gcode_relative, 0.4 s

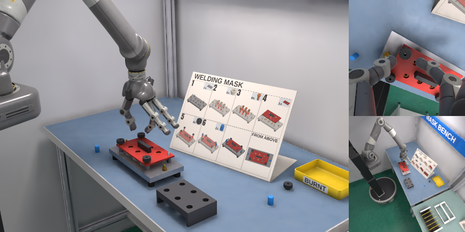R 488 -163 117, 0 0 -100, 16 -99 0, 37, tips 0 -32 175, 30 125 157, 0 28 177, -30 125 157. Base. Camera -533 -1125 685, 73 58 -36, 61 -79 -3

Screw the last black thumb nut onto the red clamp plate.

G91 G1 X-65.2 Y-38.1 Z7.8 A0.0 B0.0 C0.0 S38.0
M100 (thumb) 0.0 -0.8 1.1
M100 (index) 0.0 0.3 -0.6
M100 (middle) 0.0 2.5 1.0
M100 (ring) 0.0 1.0 -0.7
